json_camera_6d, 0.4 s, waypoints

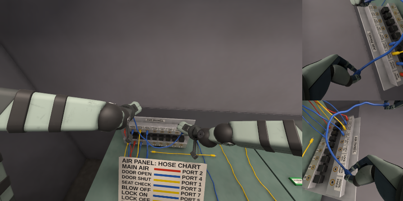R 182 177 573, 28 43 86, -74 -48 48, 3, tips 14 29 104, 13 50 105, 5 38 52, -9 36 47. L -100 61 508, -44 24 87, -72 48 -50, 3, tips 13 -28 104, 13 -49 105, 6 -38 53, -8 -36 47. Base. Camera 1598, 0 -82 -58
{"right": {"position": [0.182, 0.177, 0.573], "rotation": [-0.616, 0.766, -0.184, -0.738, -0.479, 0.475], "gripper": 0.003, "thumb": [0.014, 0.029, 0.104], "index": [0.013, 0.050, 0.105], "middle": [0.005, 0.038, 0.052], "ring": [-0.009, 0.036, 0.047]}, "left": {"position": [-0.100, 0.061, 0.508], "rotation": [0.531, 0.847, 0.036, -0.724, 0.475, -0.500], "gripper": 0.003, "thumb": [0.013, -0.028, 0.104], "index": [0.013, -0.049, 0.105], "middle": [0.006, -0.038, 0.053], "ring": [-0.008, -0.036, 0.047]}, "base": [0.000, 0.000, 0.000]}

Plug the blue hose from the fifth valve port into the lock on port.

{"right": {"position": [0.104, 0.238, 0.639], "rotation": [-0.340, 0.792, -0.507, -0.941, -0.283, 0.187], "gripper": 0.000, "thumb": [0.015, 0.040, 0.101], "index": [0.014, 0.039, 0.102], "middle": [0.005, 0.038, 0.052], "ring": [-0.009, 0.037, 0.047]}, "left": {"position": [-0.070, 0.071, 0.512], "rotation": [0.408, 0.913, -0.006, -0.863, 0.383, -0.330], "gripper": 0.000, "thumb": [0.013, -0.038, 0.101], "index": [0.015, -0.039, 0.102], "middle": [0.006, -0.038, 0.053], "ring": [-0.008, -0.036, 0.047]}, "base": [0.000, 0.000, 0.000]}
